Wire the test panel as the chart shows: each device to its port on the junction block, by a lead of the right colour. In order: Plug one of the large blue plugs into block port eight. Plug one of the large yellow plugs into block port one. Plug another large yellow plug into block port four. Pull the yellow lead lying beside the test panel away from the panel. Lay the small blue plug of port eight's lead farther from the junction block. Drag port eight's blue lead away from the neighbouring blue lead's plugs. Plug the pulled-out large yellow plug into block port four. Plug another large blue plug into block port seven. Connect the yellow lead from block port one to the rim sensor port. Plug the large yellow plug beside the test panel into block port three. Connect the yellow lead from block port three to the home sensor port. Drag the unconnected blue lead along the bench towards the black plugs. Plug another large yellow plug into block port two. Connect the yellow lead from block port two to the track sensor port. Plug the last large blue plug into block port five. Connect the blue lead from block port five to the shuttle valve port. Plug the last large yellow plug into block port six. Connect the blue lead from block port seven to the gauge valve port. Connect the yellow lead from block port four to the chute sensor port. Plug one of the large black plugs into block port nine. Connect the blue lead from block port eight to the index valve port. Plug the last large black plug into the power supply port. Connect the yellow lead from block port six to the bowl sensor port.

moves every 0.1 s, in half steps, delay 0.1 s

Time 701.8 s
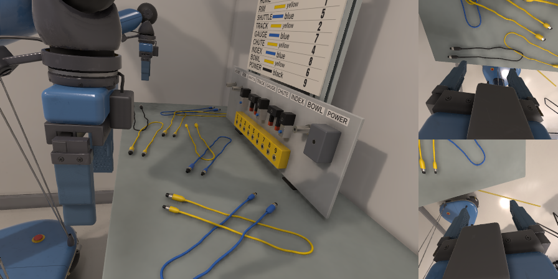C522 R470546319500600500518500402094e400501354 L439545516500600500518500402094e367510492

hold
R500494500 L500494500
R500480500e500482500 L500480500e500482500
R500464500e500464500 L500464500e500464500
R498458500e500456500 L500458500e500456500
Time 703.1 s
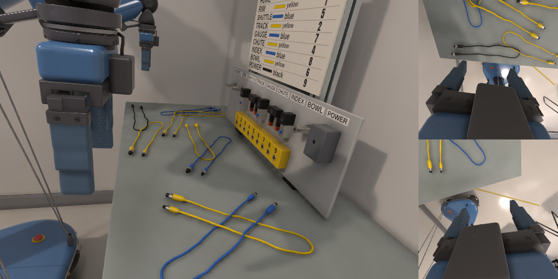C522 R470536319500600500518500402094e400492354 L439536516500600500518500402094e367501492

B503499501
L500498500 B508498502
B512497502
B516497503
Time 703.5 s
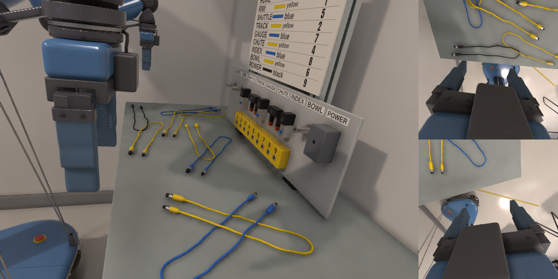C522 R472536319500600500518500402094e401492354 L441536516500600500518500402094e368501492

B520496504
B523495505
B526494505
B528494506
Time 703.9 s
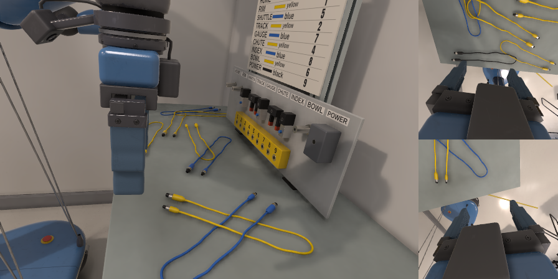C522 R483536321500600500519500402094e411492354 L449536518500600500520500402094e376501492

B530493507
B532493507
B534492507
B535492507
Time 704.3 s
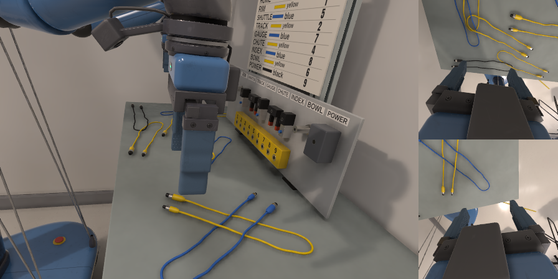C522 R499536323500600500521500402094e426492356 L461536520500600500521500402094e388501493

B535492507
B535493507
B534493507
B533493507
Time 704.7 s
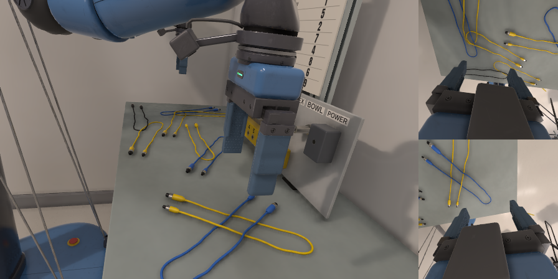C522 R520536327500600500524500403094e447492358 L477536522500600500524500403094e406501494

B531493507
B529494506
B526494505
B523495505
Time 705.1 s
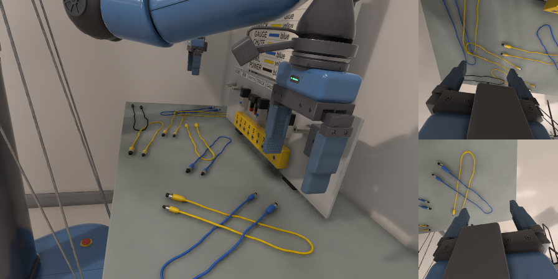C522 R533536330500600500525500403094e458492359 L487536525500600500525500403094e415501495

B519495504
B516496503
B512497503
B508499502
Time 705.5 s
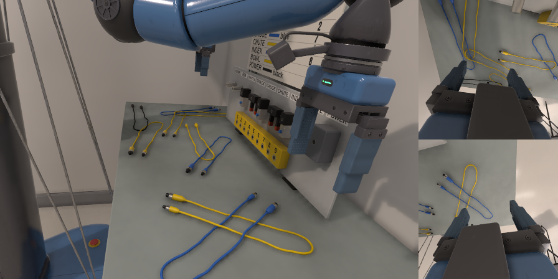C522 R543536332500600500526500404094e468492360 L494536526500600500527500404094e423501495

hold
hold
hold
hold
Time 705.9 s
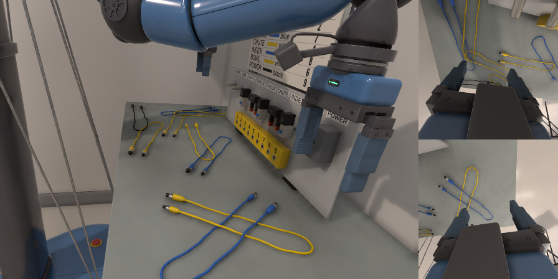C522 R544536333500600500527500404094e471492361 L495536526500600500527500404094e425501496

hold
hold
hold
L500500500
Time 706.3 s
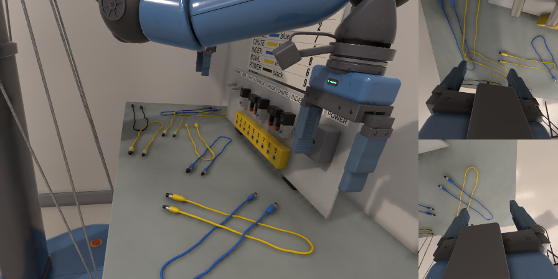C522 R544536333500600500527500404094e471492361 L495536526500600500527500404094e425501496

hold
hold
R499502504500498498487 L500502500500498500491
R500508510501496498460 L501508498501496498460
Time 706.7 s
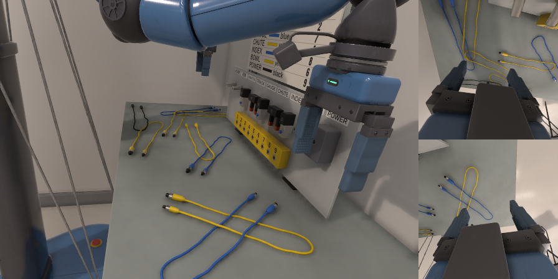C522 R544536333500600500527500404094e471492361 L495536526500600500527500404094e425501496

R502524528503488493460 L505520495503488493460
R505540548505480487460 L506530490502480491460
R504550563506474482460 L505534487504472491460
R506554570508470480464 L503534485504468489462
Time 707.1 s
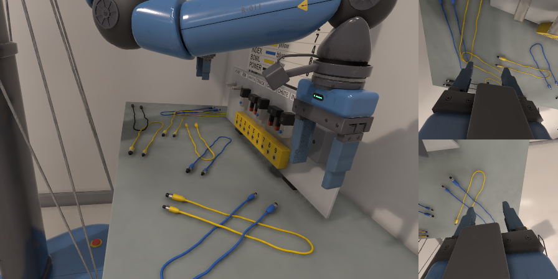C522 R545544342509600504540500408054e464496365 L497542524505600503541500409051e421502493

R507554572510470481500 L501532485504468491500
R506552568510472481500 L500526484506468492500
R505552567512472483500 L502526481506466492500
R503550565513474485500 L500526484504466493500
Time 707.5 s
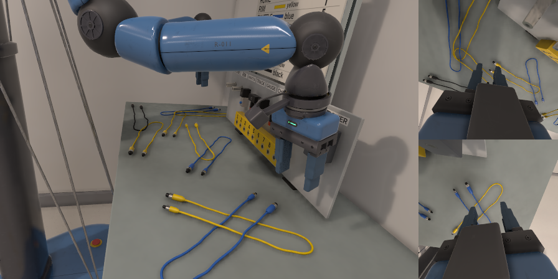C522 R546556358520597515559500419043e457500370 L497549521510599509563501422028e416504490

R505548565511474485500 L498526484504468493500
R502550561511476487500 L498524482506468492500
R502548553512478489500 L498526482507466494500
R500546543510482489500 L500524484507466494500
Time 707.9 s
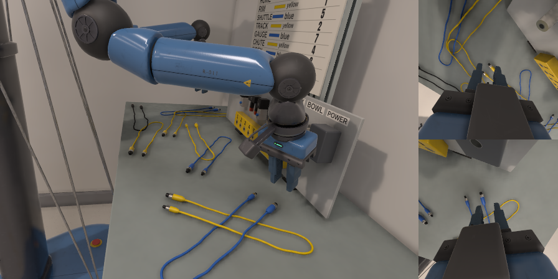C522 R547567371525593528573500432027e455501372 L497554517512598516580500441028e413505487

R501540531506488492500 L499522486507470494500
R500534518503494497500 L497520486505476497500
R500520510501496498500 L498512492504484499500
R499512504 L499504496502492500500
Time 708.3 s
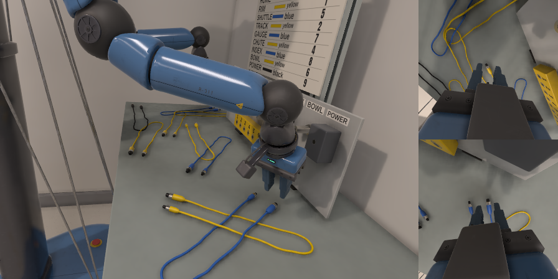C522 R547574376526591532577500436027e455501372 L497559514511597522590500456028e412505486

hold
R500500500 L500500500
hold
hold
R500510498 L500500498500498498500
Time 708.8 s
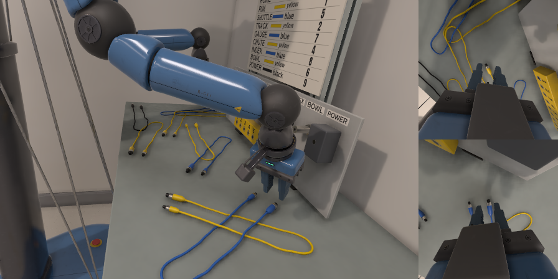C522 R547575376527591532578500437027e455501373 L497559514510597523590500457028e412505486

R500524498 L500502498500496498500
R500540498502502500500 L501508494504488499500
R499550496 L500512490506480499500
R497540497500500500500 L499516488508474498500
